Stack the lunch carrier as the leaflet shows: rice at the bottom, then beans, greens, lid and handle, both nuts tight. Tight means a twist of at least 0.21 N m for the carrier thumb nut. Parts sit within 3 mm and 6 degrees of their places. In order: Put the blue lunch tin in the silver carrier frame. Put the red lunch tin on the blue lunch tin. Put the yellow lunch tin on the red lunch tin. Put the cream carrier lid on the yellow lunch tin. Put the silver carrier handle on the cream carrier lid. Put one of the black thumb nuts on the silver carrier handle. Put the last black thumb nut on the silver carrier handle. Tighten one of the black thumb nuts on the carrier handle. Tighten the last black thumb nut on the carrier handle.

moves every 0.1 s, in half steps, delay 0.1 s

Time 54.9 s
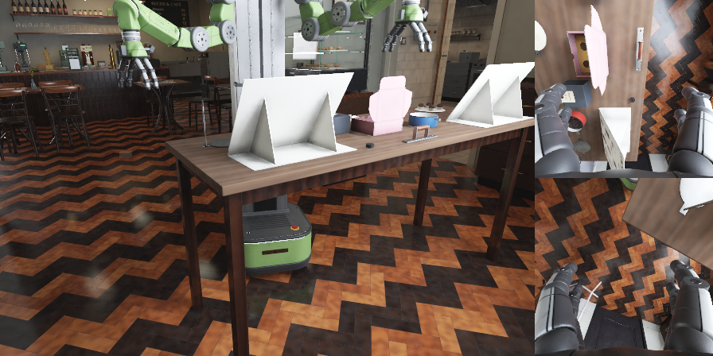C520 R382526574500600500585500447126t518426647i518574647m482574647r482426647e425486634 L630501592500600500550500413126t518586639i518414639m482414639r482586639e581465646

L596498592500478500500
L593500597500478500500
L589498599502480498500
L586500602502480498500
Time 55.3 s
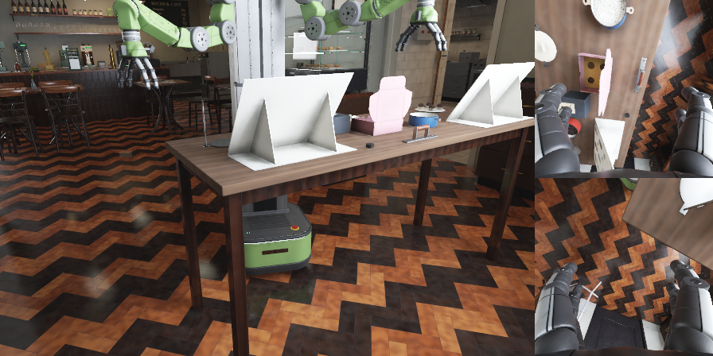C520 R382526574500600500585500447126t518426647i518574647m482574647r482426647e425486634 L652501613499600500564500423126t518586639i518414639m482414639r482586639e593464655

L582500605500480498500
L579504608500480500500
L574516607502478498500
L569534602502476498500
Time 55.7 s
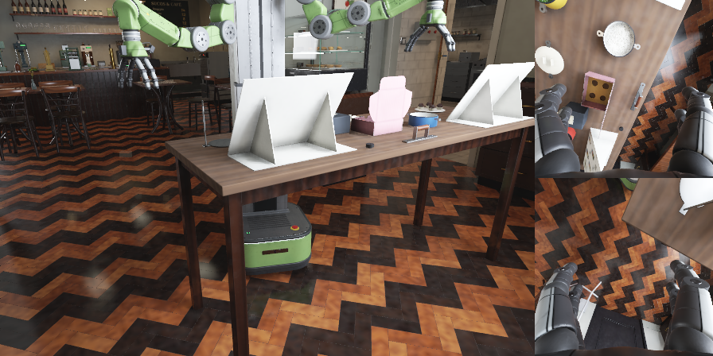C520 R382526574500600500585500447126t518426647i518574647m482574647r482426647e425486634 L669502634499600500575500433126t518586639i518414639m482414639r482586639e603463664

L563560591500476498500
L554582578500476498500
L539604559502478498500
L525618542502478498500
